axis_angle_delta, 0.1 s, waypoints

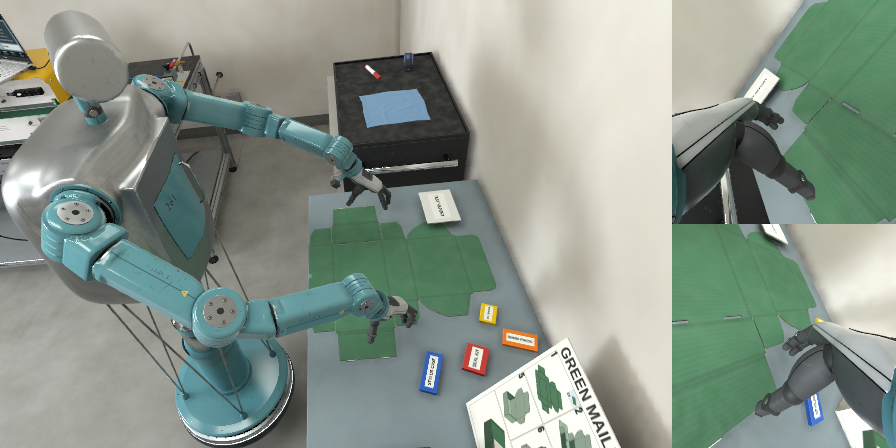R 601 -232 56, -9 -13 -99, 86 49 -14, 90, tips 15 -5 124, 21 99 125, 4 100 125. L 586 222 61, -14 8 -99, -99 9 14, 96, tips 15 12 123, 21 -106 124, 4 -106 125. Base. Camera 542 -791 988, -5 71 -70, 100 -3 -9

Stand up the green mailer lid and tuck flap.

right position: 0.0 0.0 -0.9; rotation: -0.09 -0.99 -0.04 0.4; gripper: 9.0; thumb: 0.0 0.0 0.0; index: 0.0 0.0 0.0; middle: 0.0 0.0 0.0
left position: 0.0 -0.1 -1.1; rotation: 0.04 -0.90 0.43 0.5
base: 0.0 -0.1 0.0
